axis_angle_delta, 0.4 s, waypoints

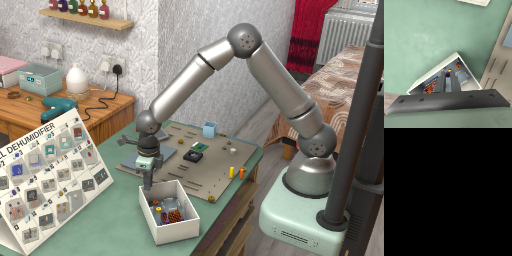R 485 260 115, 1 1 -100, 28 -96 0, 11. Base. Camera -121 1188 921, 39 -79 -47, -88 -47 5

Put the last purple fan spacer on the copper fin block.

position: -10.9 -0.3 0.3; rotation: -0.01 0.41 0.91 1.4; gripper: 0.0
base: 0.0 0.0 0.0
